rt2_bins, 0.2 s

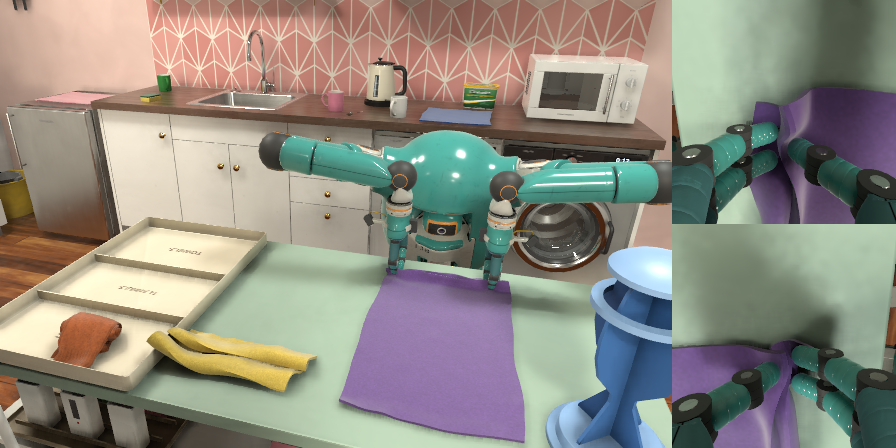R 376 -89 821, -2 0 -100, -100 2 2, 8, tips 0 -11 144, 12 14 147, -12 13 147. L 380 138 820, -2 0 -100, 100 -2 -2, 6, tips 0 11 144, 12 -12 146, -12 -12 146. Base. Camera 1436 46 1408, -88 -24 -41, -27 96 1

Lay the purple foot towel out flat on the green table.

0 125 128 127 128 125 128 207 128 125 129 128 130 128 128 131 128 125 128 128 129 124 128 204 128 132 129 128 125 128 128 125 128 128 128 128
